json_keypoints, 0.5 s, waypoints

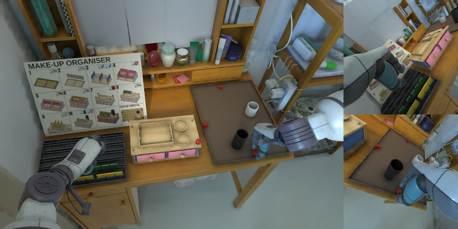R 502 -67 792, -15 6 -99, 92 -35 -17, 15, tips 21 33 153, 23 82 155, 9 55 92. L 647 506 892, 40 -13 -91, -66 65 -38, 20, tips 21 -38 153, 29 -78 155, 5 -78 154. Base. Camera 223 442 1605, 55 -26 -79, -39 -92 4
{"right": {"points": [520.2, -74.7, 910.5, 485.7, -61.0, 795.1, 517.9, -73.1, 789.3], "thumb": [21.0, 33.3, 153.4], "index": [23.0, 82.4, 154.7], "middle": [8.9, 54.6, 92.4]}, "left": {"points": [599.5, 521.4, 1000.7, 633.8, 519.1, 884.0, 660.4, 493.2, 899.2], "thumb": [21.1, -37.6, 153.1], "index": [29.3, -77.9, 154.8], "middle": [5.4, -78.2, 154.2]}, "base": [0.0, 0.0, 0.000]}

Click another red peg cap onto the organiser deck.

{"right": {"points": [522.7, -78.9, 897.0, 488.2, -65.1, 781.5, 520.8, -77.4, 775.8], "index": [22.9, 82.6, 154.7], "middle": [8.9, 54.6, 92.5]}, "left": {"points": [599.5, 521.6, 1000.6, 633.8, 519.4, 883.8, 660.5, 493.3, 899.1], "thumb": [21.1, -37.0, 153.1], "index": [29.3, -78.8, 154.8]}, "base": [0.0, 0.1, 0.000]}
